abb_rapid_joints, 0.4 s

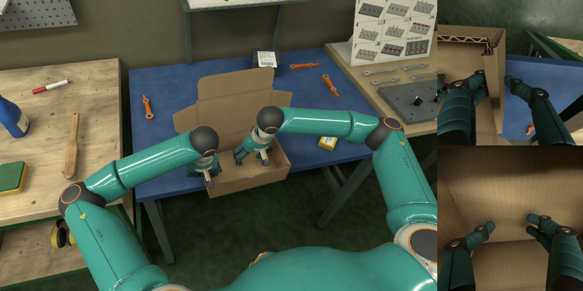R joints 100 50 -65 105 76 -89 -16, 523 -65 871, 21 5 -98, -6 100 4, 53, tips 0 -34 145, 12 36 147, -12 35 146. L joints 92 53 -54 118 73 -101 -7, 483 111 887, 24 2 -97, -6 100 0, 6, tips 0 -3 144, 12 -27 146, -12 -26 146. Torso joints 399. Base. Camera 24 181 1608, 60 -17 -78, -23 -97 3
T_ROB_R: MoveAbsJ [100.3,49.6,-64.9,105.3,75.9,-88.8,-16.3], vmax, fine, tool0;
T_ROB_R: g_MoveTo 52.6;
T_ROB_R: Set_thumb [0.0,-34.3,144.8];
T_ROB_R: Set_index [11.5,35.5,146.6];
T_ROB_R: Set_middle [-11.5,35.4,146.4];
T_ROB_L: MoveAbsJ [92.2,53.5,-53.9,118.1,72.5,-101.2,-6.7], vmax, fine, tool0;
T_ROB_L: g_MoveTo 6.0;
T_ROB_L: Set_thumb [0.0,-3.1,143.6];
T_ROB_L: Set_index [11.5,-26.7,145.6];
T_ROB_L: Set_middle [-11.5,-25.8,146.2];
Set_torso [398.6];
Set_base [0.0,0.0,0.0];

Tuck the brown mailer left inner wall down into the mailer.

T_ROB_R: MoveAbsJ [100.9,49.7,-64.6,105.4,76.7,-89.6,-16.2], vmax, fine, tool0;
T_ROB_R: g_MoveTo 67.1;
T_ROB_R: Set_thumb [0.0,-46.1,145.8];
T_ROB_R: Set_index [11.5,49.6,146.6];
T_ROB_R: Set_middle [-11.5,45.4,146.4];
T_ROB_L: MoveAbsJ [92.3,53.4,-53.9,118.1,72.5,-101.2,-6.7], vmax, fine, tool0;
T_ROB_L: g_MoveTo 0.4;
T_ROB_L: Set_thumb [0.0,-6.1,141.6];
T_ROB_L: Set_index [11.5,-25.4,145.5];
T_ROB_L: Set_middle [-11.5,-21.6,145.2];
Set_base [0.2,0.0,0.0];
